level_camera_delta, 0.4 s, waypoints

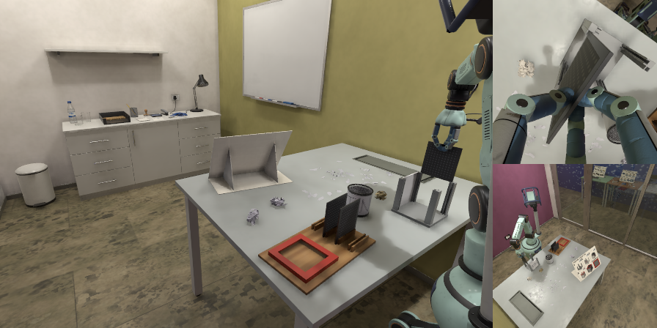R 771 315 1019, 0 100 0, -84 0 -54, 0, tips 0 -9 146, 5 4 145, -4 4 146. Base. Camera 594, 0 36 93, 100 -1 0

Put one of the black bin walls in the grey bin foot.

R500638501500500500542t500530478i467480465m533479464 B500500500
